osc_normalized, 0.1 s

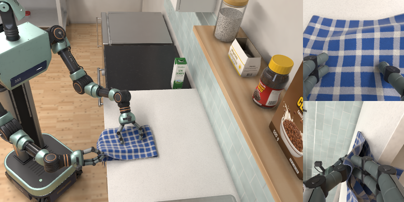R 693 -54 958, 58 81 -7, 23 -25 -94, 0, tips 0 -8 146, 12 4 147, -12 4 148. L 731 140 930, 60 -38 -70, -60 -80 -9, 84, tips 0 51 146, 12 -50 147, -12 -50 147. Camera 1348 -702 2194, -38 62 -68, 80 59 9

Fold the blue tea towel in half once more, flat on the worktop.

[-0.006, 0.011, 0.032, 0.031, 0.031, -0.005, 1.00, 0.000, 0.000, 0.000, 0.000, 0.000, 0.000, 0.000, 0.000, 0.000, 0.000, 0.000, 0.000, 0.000, 0.000, 0.000, -0.33, 0.000, 0.000, 0.000, 0.000, 0.000, 0.000, 0.000, 0.000, 0.000]
